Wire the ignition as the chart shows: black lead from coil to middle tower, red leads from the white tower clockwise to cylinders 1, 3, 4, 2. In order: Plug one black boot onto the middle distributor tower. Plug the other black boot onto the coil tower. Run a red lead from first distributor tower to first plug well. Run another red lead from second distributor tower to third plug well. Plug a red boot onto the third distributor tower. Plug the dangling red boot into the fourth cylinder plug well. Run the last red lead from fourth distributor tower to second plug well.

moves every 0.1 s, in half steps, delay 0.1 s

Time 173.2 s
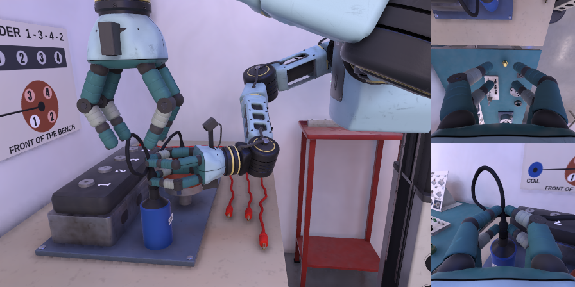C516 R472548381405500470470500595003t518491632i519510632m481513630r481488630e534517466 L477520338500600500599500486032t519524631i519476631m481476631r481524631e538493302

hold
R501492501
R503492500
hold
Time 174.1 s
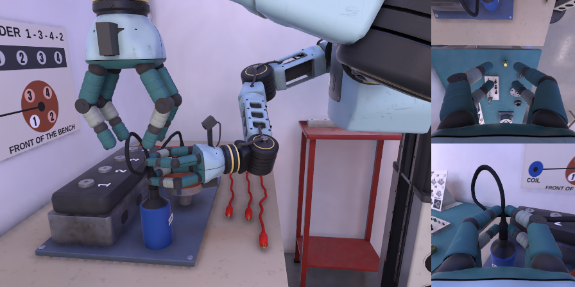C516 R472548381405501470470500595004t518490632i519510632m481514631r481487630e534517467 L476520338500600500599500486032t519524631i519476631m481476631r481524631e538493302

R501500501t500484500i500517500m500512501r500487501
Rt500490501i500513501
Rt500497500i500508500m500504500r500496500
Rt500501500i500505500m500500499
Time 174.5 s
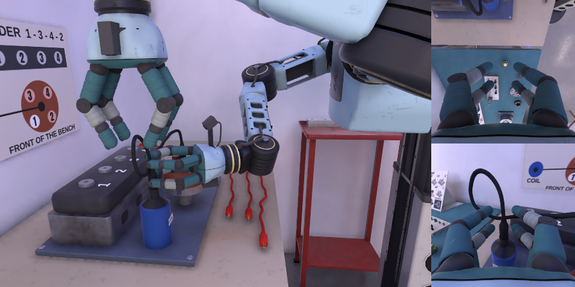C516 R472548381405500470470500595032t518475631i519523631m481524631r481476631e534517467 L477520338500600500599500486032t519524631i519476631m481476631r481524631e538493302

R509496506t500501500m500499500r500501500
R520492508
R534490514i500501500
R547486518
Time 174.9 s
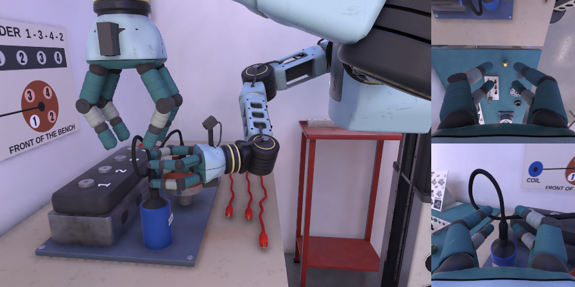C516 R472548381405501470470500595036t518476631i519527631m481525631r481475631e534517467 L477520338500600500599500486032t519524631i519476631m481476631r481524631e538493302

R558476521i500499500
R562466522i500497500
R557460519
R547462515
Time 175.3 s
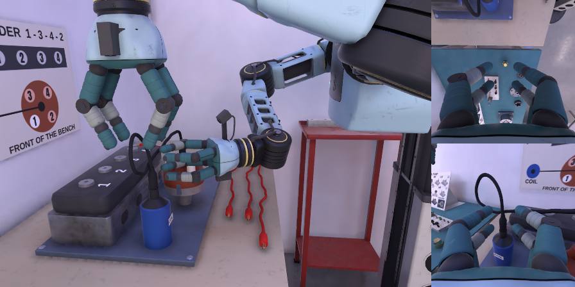C516 R480545384405501469469500595035t518476631i519527631m481524631r481476631e533515471 L477520338500600500599500486032t519524631i519476631m481476631r481524631e538493302

R531472508
R517482505
hold
hold
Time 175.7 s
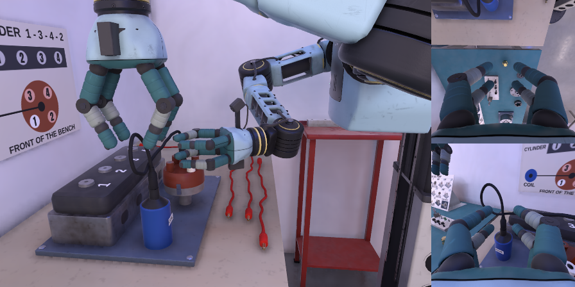C516 R486540385405501469469500595033t518476631i519525631m481524631r481476631e532513474 L477520338500600500599500486032t519524631i519476631m481476631r481524631e538493302

hold
hold
R504496507500498500500 L506498506
R509490514500496500500 L509498511
R513482530500490500500 L514498520
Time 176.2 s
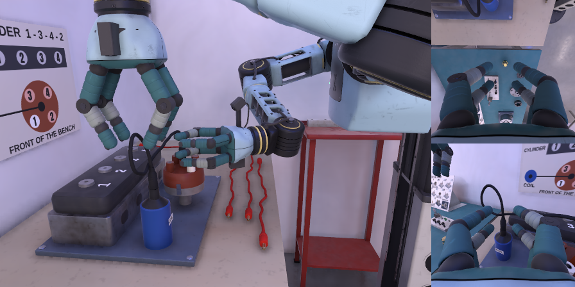C516 R486540386405501469469500595033t518476631i519525631m481524631r481476631e532513474 L477520338500600500599500486032t519524631i519476631m481476631r481524631e538493302

R519474544500486500500 L519498529
R522464563501478499500e491434584 L526500539
R525454580503474497500e498412605 L533500552
R528448597504468493500 L537502562500498500500
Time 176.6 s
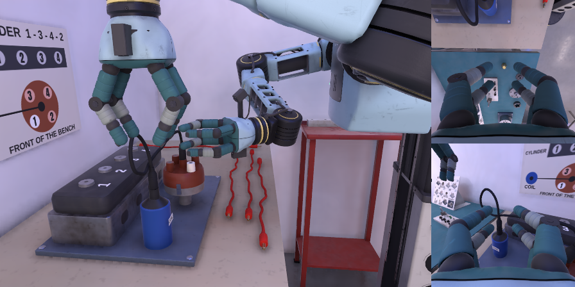C516 R489536392408501462462500592033t518476631i519525631m481524631r481476631e531509482 L479520343500600500599500486032t519524631i519476631m481476631r481524631e538493302

R531446609506464491500 L539502569
R534454620508462489500 L542506574
R535462627510462487500 L540510576
R533476633511462486500 L540512576501498499500
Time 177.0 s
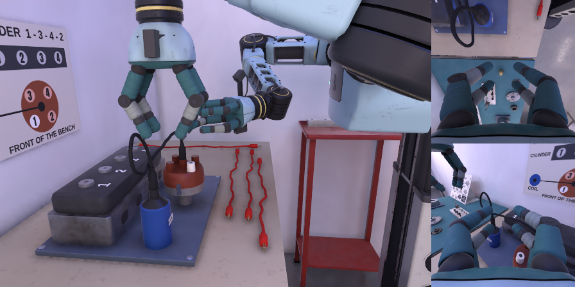C516 R493529408417507445445499584033t518476631i519524631m481524631r481476631e535494504 L485521353499600499599500487032t519524631i519476631m481476631r481524631e537493303

R530488633514460483500 L540514576
R523498628521460481500 L539514577
R517504626527460481500 L538514579
R508512620532462481500 L535516579
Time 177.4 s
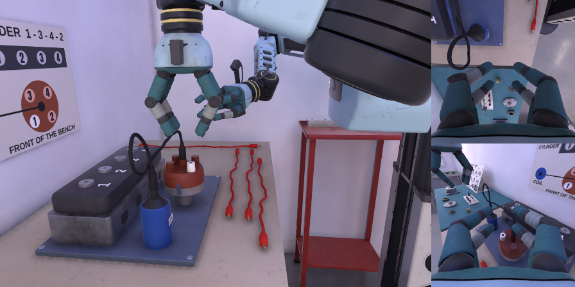C516 R497527430433521429427497568033t518476631i519524631m481524631r481476631e559482533 L491524366500600500599500488032t519524631i519476631m481476631r481524631e531494306

R503518615535464481500 L535520579
R500522612538466481500 L533522577e458498532
R498524608541468481500e567506529 L531526577t500499500i500501500m500501500
R498524608541468481500 L531526577
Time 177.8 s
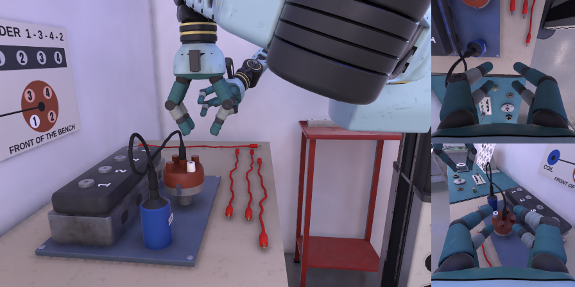C516 R498531447449540424415493553033t518476631i519524631m481524631r481476631e575481541 L496527378500600500599500488032t519524631i519476631m481476631r481524631e524494310

R498528610544472481500e536518515 L529528579i500502500m500502500r500498500
R498530613546474481500e523518511 L529530579i500501500m500501500r500499500
R500532615548476482500 L529532576t500499500i500502500m500502500r500498500
R507532616548480482500 L528534572i500501500m500501500r500499500
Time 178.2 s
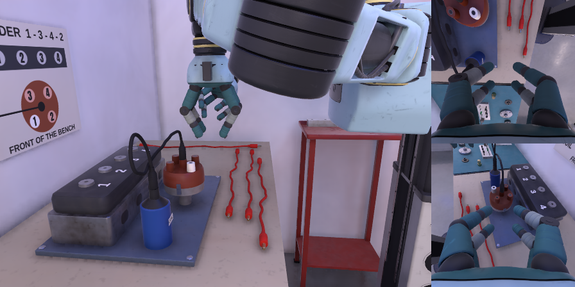C516 R498535461463558427409491540033t518476631i519524631m481524631r481476631e579484543 L500531389500600499599500488030t519523631i519477631m481477631r481523631e518494316

R517534617549482484500e514504506 L528538569i500502500m500502500r500498500
R528532617551486482500 L528542566i500499500m500499500r500500499
R538532618552488484500 L528546566t500499500i500502500m500502500r500498500
R544534618552490484500 L525550563i500499500m500499500r500501500
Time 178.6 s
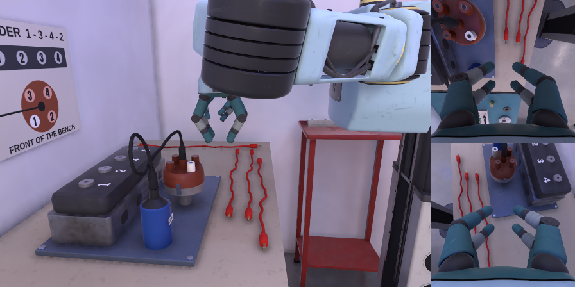C516 R501541481476579444404491527033t518476631i519524631m481524631r481476631e583485544 L504538401500600499599500488028t519522631i519478631m481478631r481521631e510496326

R547534618551490482500 L523554562i500502500m500502500r500499500
R549536615551490482500 L522558558i500501500m500501500r500500501
R552536615551490482500 L522562555i500501500m500501500r500500501
R554540614551490482500e526518505 L519568546i500499500m500499500r500501500
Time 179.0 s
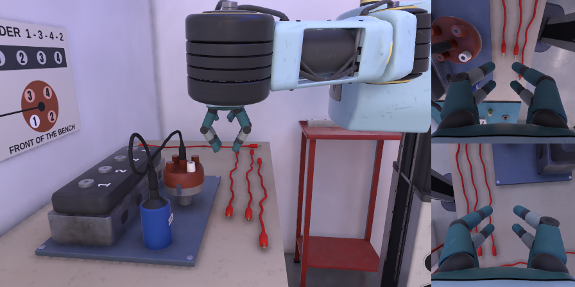C516 R508546497485591462403492521033t518476631i519524631m481524631r481476631e587485545 L507546410500600499599499488026t519522631i519479631m481479631r481521631e506498333

R556544614551490482500 L516572538t500499500i500499500m500499500r500500499e486528537
R555554610548492482500 L510576527
R551562603545492483500t500501500m500498500r500501500e517522505 L507576518r500499500
R542578583537492485500i500499500m500499500 L504576513
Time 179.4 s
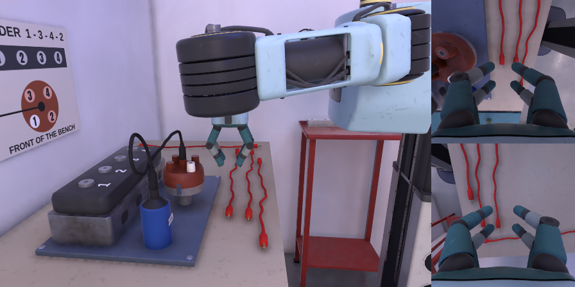C516 R516553515494599485401496514033t518476631i519524631m481524631r481476631e592488546 L509557416500600499599499488026t519521631i519479631m481479631r481521631e503503339

R530588560527494490500 L503572508m500501500
R519586535517496494500t500506498i500492498m500492497r500508498 L501564504i500501500
R510576518t500503500i500497500m500497500r500503500 L500552500
R506556506t500506499i500492498m500491498r500508498 L499538499
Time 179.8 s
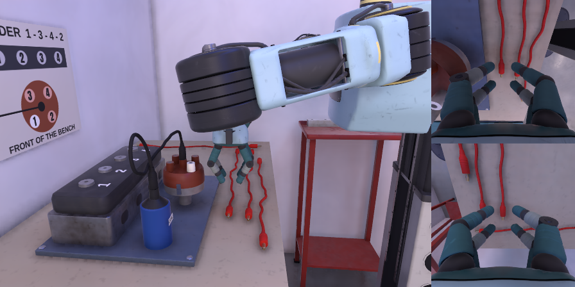C516 R521566525500600498401500511025t518479630i519521630m481520630r481480630e593491546 L509568417501600499599499488025t519521631i519479631m481479631r481521631e503508341

R503538503t500499501i500501501m500501501r500499501 L499526499
Rr500498501
R501510499m500504501
hold
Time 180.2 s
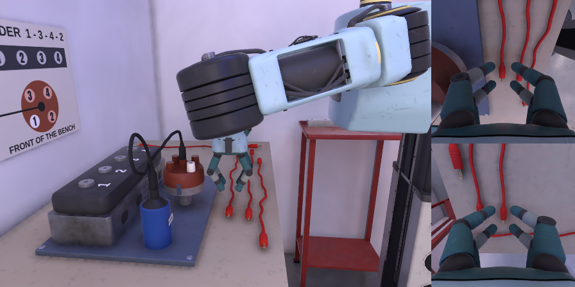C516 R521573526500600499401500511024t518480631i519520631m481519631r481481631e591493546 L509572418500600500599500488025t519521631i519480631m481480631r481521631e504510341

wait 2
R501498499
hold
R501498499 L501500496
R501498496 L500500494
hold
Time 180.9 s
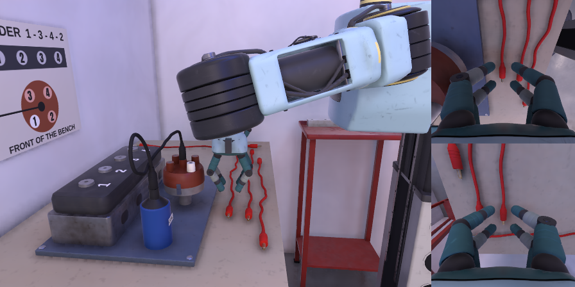C516 R521573526500600499401500511025t518479631i519521631m481520631r481480631e591493546 L509572417500600500599500488025t519521631i519480631m481480631r481521631e504510341

hold
hold
hold
R501506499 L501506499
R500514497 L501516496
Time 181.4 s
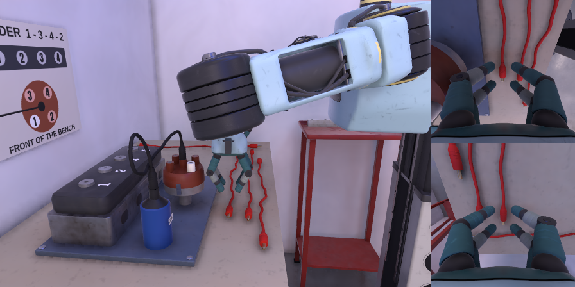C516 R521573525500600499401500511025t518479631i519521631m481520631r481480631e591493546 L509572417500600500599500488025t519521631i519480631m481480631r481521631e504510341

R500530497e489516500 L501536496
R499544496 L501550496
R500556497 L501562496
R499558499 L503562497
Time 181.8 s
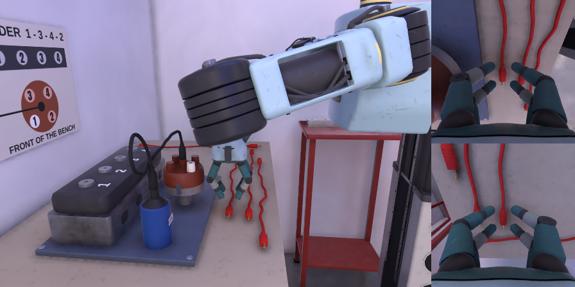C516 R521578525500600499401500511025t518479631i519521631m481521631r481480631e589494546 L509578417500600500599500488025t519521631i519480631m481480631r481521631e504512341

R501548499501500501500 L501554499
R501534499 L501538499
R503520497 L501522499
hold
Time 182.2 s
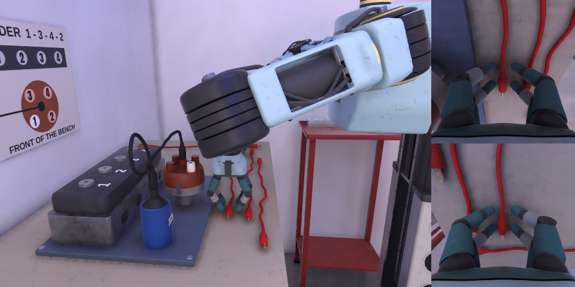C516 R520585525500600500401500511025t518479631i519521631m481521631r481480631e587497546 L509586417501600500599499488025t519521631i519480631m481480631r481521631e505516342

hold
hold
Li500499500m500499500
Rt500505500i500495500m500495500r500505500 Lt500495500i500505500m500505500r500495500
hold
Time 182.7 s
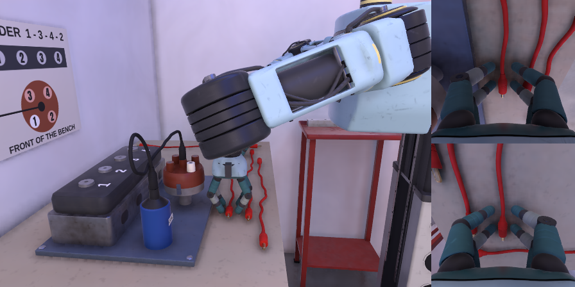C516 R521586525500600500401500511024t518480631i519520631m481520631r481480631e586497546 L509586417500600500599500488023t519519631i519480631m481480631r481520631e505516342

Rt500505500i500495500m500495500r500505500 Lt500495500r500495500
Rt500505500i500495500m500495500r500505500 Lt500495500i500505500m500505500r500495500
Rt500505500i500495500m500495500r500505500 Lt500495500i500505500m500505500r500495500
Rt500505500i500495500m500501500r500500499 Lt500495500i500505500m500501500r500495500
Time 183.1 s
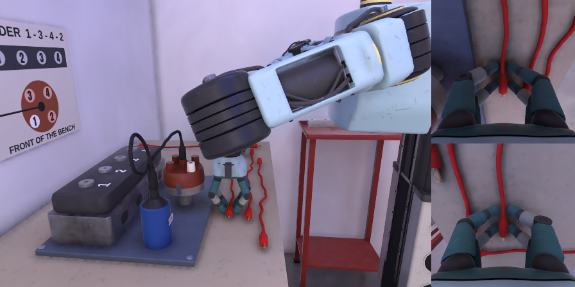C516 R521586525500600500401500511012t518486631i519514631m481515631r481485631e586497546 L509586417500600500599500488012t519514631i519485631m481484631r481516631e505516342

Rt500505500i500495500m500501500r500500499 Lt500495500i500505500m500499500r500500499
Rt500505500i500495500 Lt500495500i500505500r500500499
Rt500506500i500495500 Lt500495500i500505500
Rt500507499i500494499 Lt500494500i500506500
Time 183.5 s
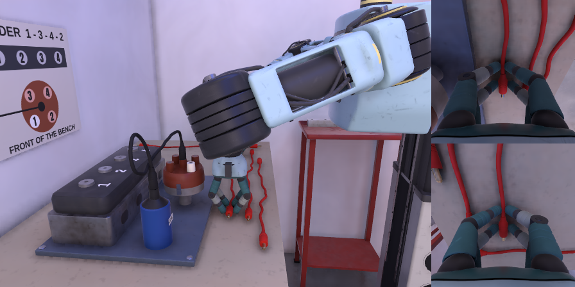C516 R521586525500600500401500511004t518491632i519511632m481516632r481484631e586497546 L509586417500600500599500488004t519509632i519489632m481484631r481516631e505516342

Rt500506499i500495499 L501504499t500498499i500503499m500502499
R499500499t500513494i500482492m500484494r500515495 Lt500488494i500518491m500517493r500484494
Rt500522487i500469481m500470484r500528485 Lt500478487i500532481m500531484r500470485
Rt500529481i500459470m500462475r500537476 Lt500472482i500539472m500538476r500463476
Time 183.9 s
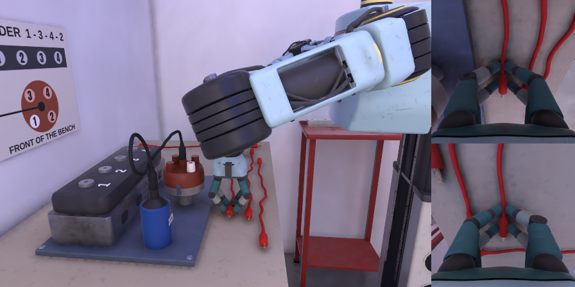C516 R521586525500600500401500511003t518492633i519511632m481514631r481487630e586497546 L509586417500600500599500488003t519509632i519489632m481486630r481513630e505516342

Ri500460471
Rr500535477
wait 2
R501496496m500464476 L501498499
R500488494 L504492499
R501476490 L504478499
R501460484 L506462500
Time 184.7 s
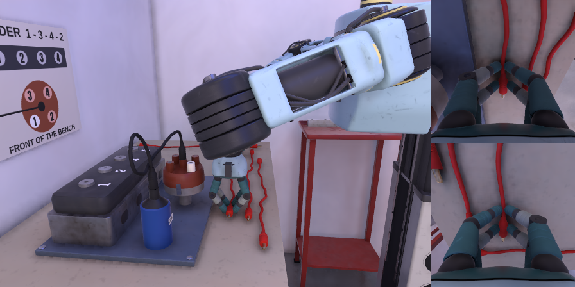C516 R520586525500600500401500511003t518492632i519510632m481513631r481487630e586497546 L509586417500600500599500488003t519509632i519490632m481487630r481513630e505516342

R501444479 L507442501
R497428472 L509424503
R491416460494502500500 L504404501503496500500m500536477
R487408448490502502500 L499388499506492500500
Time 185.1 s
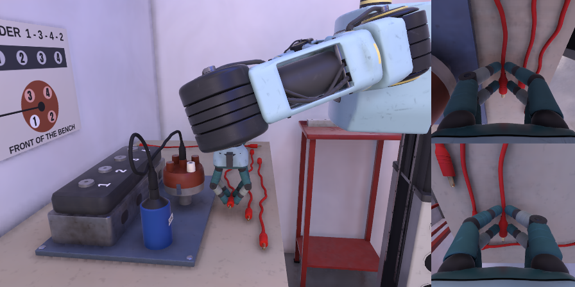C516 R520577522499600500401499511003t518492632i519510632m481513631r481487630e588495546 L510577417500600500599500488003t519509632i519490632m481487630r481513630e504512341

R478408437476502505500 L491378497511484500500
R472412431465504507500 L487376496518474501500
R470422434456506510500 L484380496524466501500
R470432440452506512500 L482386496528462503500e518454453
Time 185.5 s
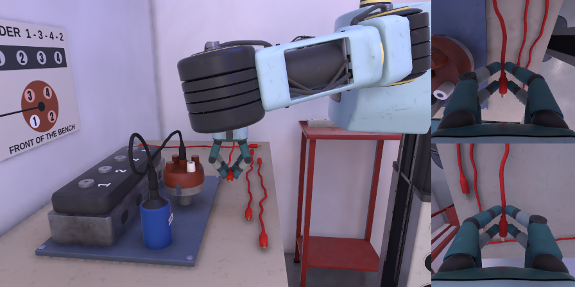C516 R516563512497599488401498513003t518492632i519510632m481513631r481487630e589493546 L508559417499600507600501497003t519509632i519490632m481487630r481513630e505505336

R472444442451506513500e510496501 L477394497530460504500
R474452444448508513500 L476402499533460504500
R475456445448508513500 L473410499533460504500
R475460445449510515500 L470416499534462505500
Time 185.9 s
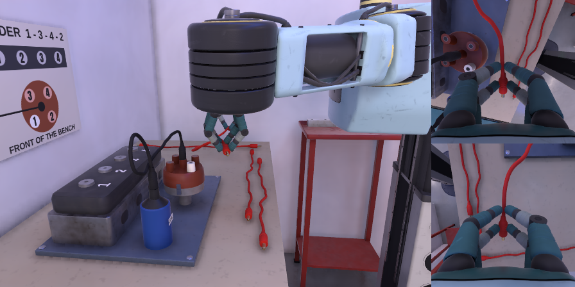C516 R512554503490592463402496517003t518492632i519510632m481513631r481487630e590492546 L505542418494597522598502518003t518509632i519490632m481487630r481513630e508498328

R474462444449510515500 L463420498534462508500
R474462438451512516500 L458422498537464511500
R475460431451512516500 L449428492536464515500
R478458425451514516500 L440432487534464517500
